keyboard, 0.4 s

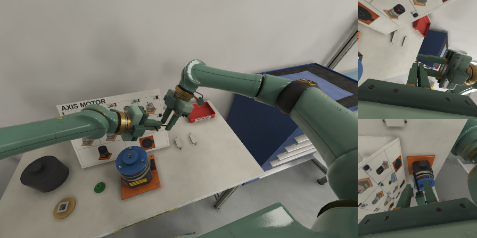R -49 397 357, -48 82 -31, 54 0 -84, 30. L -78 384 340, 69 56 45, 47 -83 31, 4. Base. Camera 629, 0 72 70, 100 0 0

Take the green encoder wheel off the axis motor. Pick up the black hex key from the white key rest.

R> d24 r17 w10 i1 q2 L> x4
